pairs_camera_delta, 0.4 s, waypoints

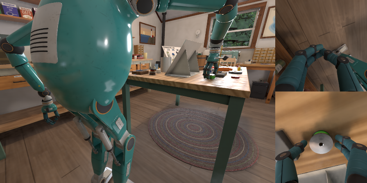R 500 -110 787, 2 95 30, -86 17 -49, 75, tips 0 -47 146, 12 45 147, -12 45 147. L -627 228 851, 2 95 30, 91 -14 39, 0, tips 0 4 145, 12 -3 146, -12 -3 146. Base. Camera 936, -2 -96 -29

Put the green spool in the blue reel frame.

R: grip=-15 thumb thumb_x=+0 thumb_y=+9 thumb_z=+0 index index_x=+0 index_y=-8 index_z=+0 middle middle_x=+0 middle_y=-8 middle_z=+0 | L: position x=+0 y=+0 z=+0 thumb thumb_x=+0 thumb_y=-6 thumb_z=-3 index index_x=+0 index_y=+5 index_z=-2 middle middle_x=+0 middle_y=+5 middle_z=-2
